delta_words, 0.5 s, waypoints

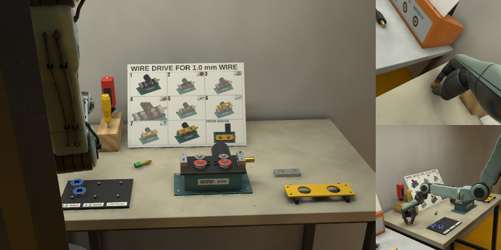R -404 677 1237, 0 100 0, -50 0 87, 0, tips 19 42 148, 23 69 151, 8 52 79, -13 50 71. Base. Camera 699, 0 42 91, 100 1 0

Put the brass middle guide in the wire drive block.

R right 33 up 51 near 10 cw 2t503519494i502480492m500502496r500501497
